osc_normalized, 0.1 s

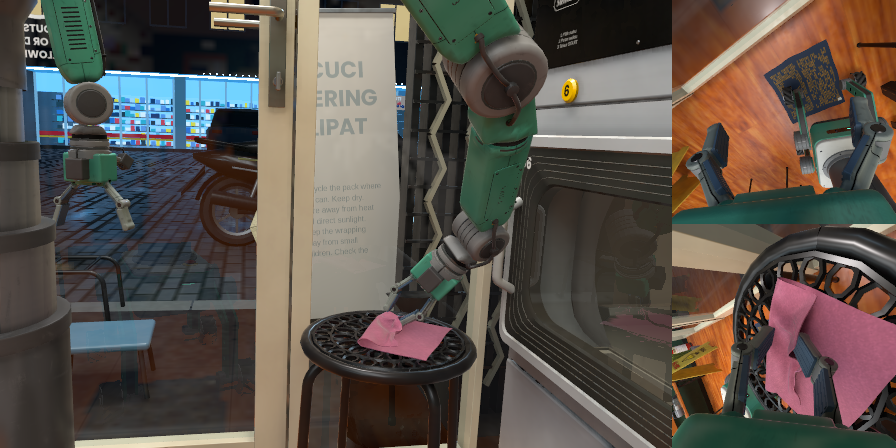R 547 -372 489, 18 62 -77, -21 -74 -64, 24. L 441 172 630, 0 0 -100, 0 -100 0, 116. Base. Camera -419 -417 811, 97 17 -16, 18 -98 4

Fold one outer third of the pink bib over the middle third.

[-0.006, -0.028, 0.012, -0.028, 0.003, 0.000, 0.57, 0.000, 0.000, 0.000, 0.000, 0.000, 0.000, -1.00, 0.000, 0.000, 0.000]
